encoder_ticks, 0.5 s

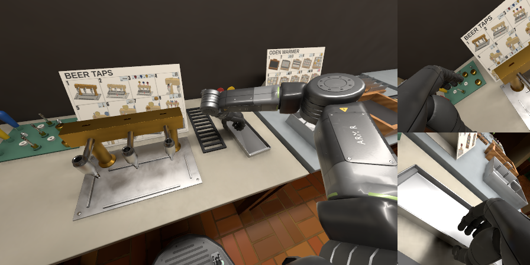R joints 112 37 -117 94 -112 106 -41, 542 -326 42, 1 -17 -99, 8 -98 17, 25, tips 15 27 124, 21 67 125, 4 68 126, -12 68 122, -28 70 109. L joints 124 64 -53 110 93 -115 44, 391 320 379, 0 0 -100, -100 0 0, 96, tips 15 12 123, 21 -106 124, 4 -106 125, -13 -107 122, -28 -104 102. Torso joints 179. Base. Head -17 38. Camera 160 -25 480, 64 -24 -73, -29 -95 5
3317,2473,719,3115,776,3255,1583,25,15,27,124,21,67,125,4,68,126,-12,68,122,-28,70,109,3454,2779,1443,3296,3109,734,2554,96,15,12,123,21,-106,124,4,-106,125,-13,-107,122,-28,-104,102,179,0,0,2048,1851,2478

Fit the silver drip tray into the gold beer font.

3303,2470,716,3112,769,3246,1592,26,15,27,124,21,67,125,4,68,126,-12,68,122,-28,70,109,3454,2779,1443,3296,3109,734,2554,96,15,12,123,21,-106,124,4,-106,125,-13,-107,122,-28,-104,102,179,0,0,2048,1852,2478
